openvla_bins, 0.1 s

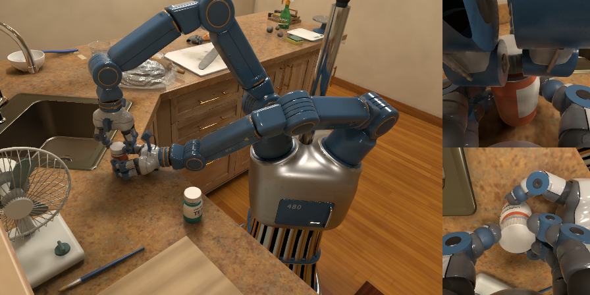R -297 -13 900, -6 80 60, 99 12 -6, 29, tips 0 -27 115, 15 20 116, -15 28 117. L -293 35 929, -100 6 6, 1 -60 80, 42, tips 0 32 115, 15 -32 117, -16 -33 117. Camera 641, 6 -80 -60

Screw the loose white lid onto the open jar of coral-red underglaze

129 128 128 126 156 149 32 128 128 128 128 128 128 128 128 128 128 128 128 128 128 128 60 128 128 128 128 128 128 128 128 128
